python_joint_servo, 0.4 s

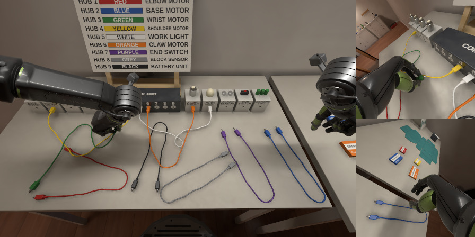R joints 122 71 -129 120 -112 104 -44, 384 -429 144, 3 0 -100, -1 -100 0, 23, tips 15 28 125, 24 66 126, 6 65 126, -10 41 66, -21 39 60. L joints 101 33 -121 115 -109 98 -11, 433 221 67, 14 -1 -99, -12 -99 -1, 5, tips 15 -34 125, 26 -55 126, 3 -54 125, -10 -43 56, -22 -42 51. Torso joints 389. Base. Head 0 52. Camera 97 -1 551, 62 0 -79, 0 -100 0
right.servo_j([2.135, 1.239, -2.253, 2.102, -1.956, 1.809, -0.767])
right.gripper.move(0.023)
right.move_thumb(0.015, 0.028, 0.125)
right.move_index(0.024, 0.066, 0.126)
right.move_middle(0.006, 0.065, 0.126)
right.move_ring(-0.010, 0.041, 0.066)
right.move_little(-0.021, 0.039, 0.060)
left.servo_j([1.762, 0.573, -2.112, 2.006, -1.894, 1.709, -0.200])
left.gripper.move(0.005)
left.move_thumb(0.015, -0.034, 0.125)
left.move_index(0.026, -0.055, 0.126)
left.move_middle(0.003, -0.054, 0.125)
left.move_ring(-0.010, -0.043, 0.056)
left.move_little(-0.022, -0.042, 0.051)
torso.move(0.389)
base.move(0.000, 0.000, 0.000)
head.move(0.000, 0.906)

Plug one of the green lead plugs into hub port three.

right.servo_j([2.135, 1.239, -2.253, 2.101, -1.956, 1.808, -0.767])
right.gripper.move(0.022)
right.move_index(0.023, 0.066, 0.126)
right.move_middle(0.006, 0.065, 0.125)
left.servo_j([1.748, 0.553, -2.102, 1.932, -1.863, 1.709, -0.224])
left.gripper.move(0.000)
left.move_thumb(0.019, -0.065, 0.112)
left.move_index(0.020, -0.040, 0.119)
left.move_middle(0.005, -0.041, 0.117)
left.move_little(-0.021, -0.041, 0.052)
